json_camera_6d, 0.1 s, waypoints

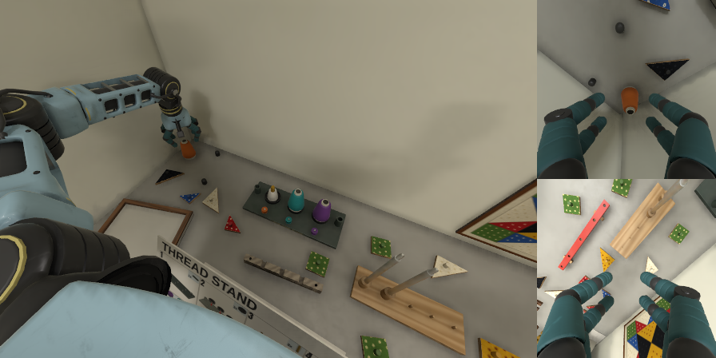R 468 172 316, 0 64 77, -25 -75 62, 35, tips 19 -26 131, 19 26 131, -19 26 131, -19 -26 131. L -297 -147 737, -10 44 89, -92 31 -25, 56, tips 18 37 131, 19 -36 131, -19 -36 131, -19 36 131. Base. Head 28 50. Camera 634, 0 -64 -77
{"right": {"position": [0.468, 0.172, 0.316], "rotation": [-0.970, 0.191, -0.154, -0.245, -0.746, 0.619], "gripper": 0.035, "thumb": [0.019, -0.026, 0.131], "index": [0.019, 0.026, 0.131], "middle": [-0.019, 0.026, 0.131], "ring": [-0.019, -0.026, 0.131]}, "left": {"position": [-0.297, -0.147, 0.737], "rotation": [0.385, 0.845, -0.370, -0.917, 0.307, -0.254], "gripper": 0.056, "thumb": [0.018, 0.037, 0.131], "index": [0.019, -0.036, 0.131], "middle": [-0.019, -0.036, 0.131], "ring": [-0.019, 0.036, 0.131]}, "base": [0.000, 0.000, 0.000], "head": [0.492, 0.876]}

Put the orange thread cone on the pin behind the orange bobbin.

{"right": {"position": [0.469, 0.172, 0.316], "rotation": [-0.971, 0.186, -0.150, -0.239, -0.748, 0.620], "gripper": 0.036, "thumb": [0.019, -0.026, 0.131], "index": [0.019, 0.026, 0.131], "middle": [-0.019, 0.026, 0.131], "ring": [-0.019, -0.026, 0.131]}, "left": {"position": [-0.323, -0.154, 0.796], "rotation": [0.338, 0.861, -0.380, -0.936, 0.267, -0.228], "gripper": 0.057, "thumb": [0.018, 0.036, 0.131], "index": [0.019, -0.036, 0.131], "middle": [-0.019, -0.036, 0.131], "ring": [-0.019, 0.036, 0.131]}, "base": [0.000, 0.000, -0.001], "head": [0.489, 0.876]}
